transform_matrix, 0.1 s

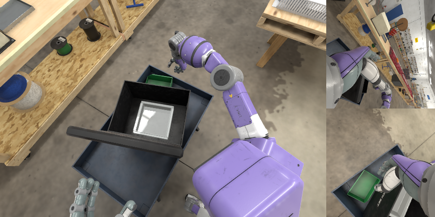R 591 -510 969, 54 19 -82, -77 -28 -57, 34, tips 15 22 124, 23 71 126, 6 71 125, -10 40 66. L 384 75 1457, 27 -96 0, -87 -25 43, 96, tips 15 12 123, 21 -106 124, 4 -106 125, -13 -107 122. Camera 303 -18 1762, 24 -29 -93, -85 -52 -6
right matrix: 0.341 -0.769 0.540 0.591 -0.940 -0.281 0.195 -0.510 0.002 -0.574 -0.819 0.969; gripper: 0.034; thumb: 0.015 0.022 0.124; index: 0.023 0.071 0.126; middle: 0.006 0.071 0.125; ring: -0.010 0.040 0.066
left matrix: 0.417 -0.866 0.275 0.384 0.124 -0.246 -0.961 0.075 0.901 0.435 0.005 1.457; gripper: 0.096; thumb: 0.015 0.012 0.123; index: 0.021 -0.106 0.124; middle: 0.004 -0.106 0.125; ring: -0.013 -0.107 0.122

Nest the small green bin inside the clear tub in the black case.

right matrix: 0.342 -0.773 0.534 0.590 -0.940 -0.279 0.198 -0.510 -0.004 -0.569 -0.822 0.950; thumb: 0.015 0.023 0.125; ring: -0.009 0.040 0.066
left matrix: 0.420 -0.865 0.275 0.387 0.122 -0.247 -0.961 0.075 0.899 0.438 0.002 1.439
